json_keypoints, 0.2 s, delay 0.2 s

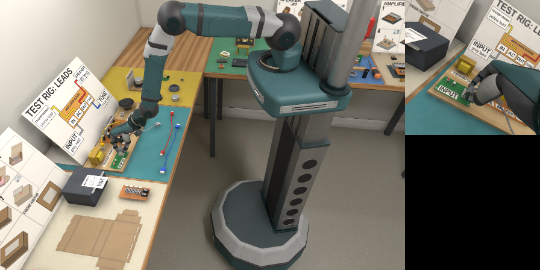R 662 -30 848, 16 19 -97, 93 -36 9, 6, tips 15 32 124, 15 61 126, 7 45 63. Base. Camera 426 836 1711, -9 -72 -69, -99 14 -2
{"arm": {"points": [641.9, -52.6, 963.9, 649.4, -25.0, 846.6, 673.9, -34.5, 848.9], "thumb": [14.5, 31.7, 124.1], "index": [15.4, 61.0, 125.7], "middle": [6.9, 45.2, 62.6]}, "base": [0.0, 0.0, 0.000]}

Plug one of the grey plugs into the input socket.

{"arm": {"points": [642.0, -51.5, 961.3, 652.3, -25.1, 844.3, 670.9, -32.2, 846.1], "thumb": [16.8, 42.1, 120.8], "index": [17.4, 48.9, 121.7], "middle": [6.8, 45.0, 63.3]}}
